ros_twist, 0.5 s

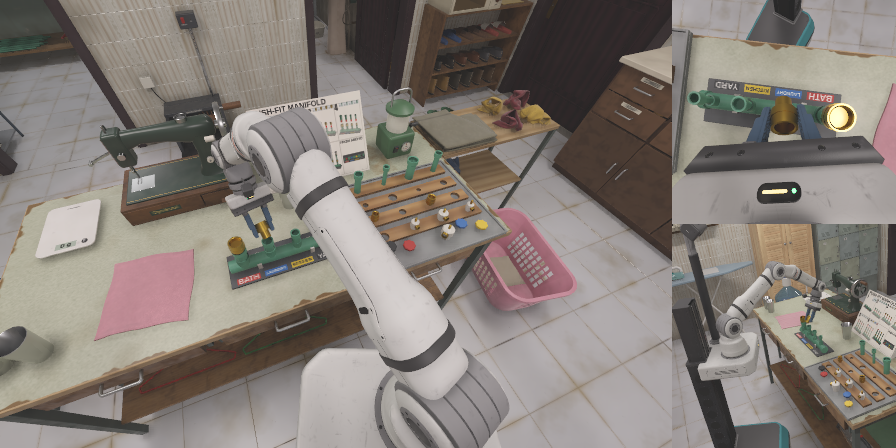R 491 361 155, -39 -26 -88, -56 83 0, 36. Camera -1 151 805, 62 1 -78, 1 -100 0

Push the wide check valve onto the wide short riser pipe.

twist: {linear: {x: -0.014, y: -0.008, z: -0.012}, angular: {x: -0.01, y: 0.05, z: 0.00}}
gripper: {position: 0.026}
